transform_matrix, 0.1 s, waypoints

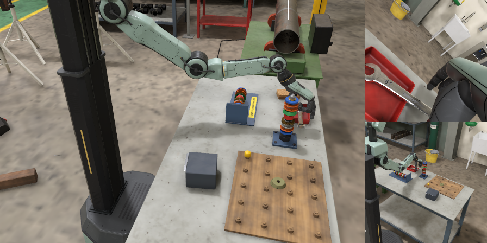R 867 79 56, 1 -16 -99, 100 -1 2, 62, tips 20 1 149, 20 111 150, 8 53 89, -13 48 80. Base. Camera 674 -1280 894, -21 80 -56, 97 24 -2
matrix: 0.015 1.000 0.013 0.867 0.986 -0.013 -0.164 0.079 -0.163 0.016 -0.986 0.056; gripper: 0.062; thumb: 0.020 0.001 0.149; index: 0.020 0.111 0.150; middle: 0.008 0.053 0.089; ring: -0.013 0.048 0.080
base: 0.000 0.000 0.000

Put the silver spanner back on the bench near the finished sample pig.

matrix: 0.016 1.000 0.014 0.869 0.986 -0.014 -0.164 0.082 -0.164 0.017 -0.986 0.058; gripper: 0.057; thumb: 0.020 0.004 0.149; index: 0.020 0.107 0.150; ring: -0.014 0.048 0.079
base: 0.000 0.000 0.001
